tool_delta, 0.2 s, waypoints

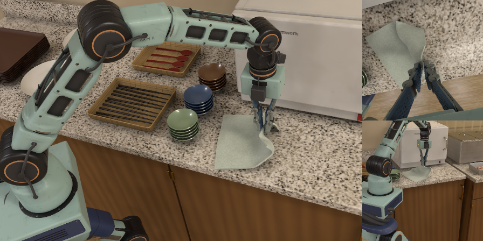R 93 808 790, -1 100 0, 92 1 -39, 9. Camera 1734, -11 69 72, 99 16 0

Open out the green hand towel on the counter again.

R503527520499500500491
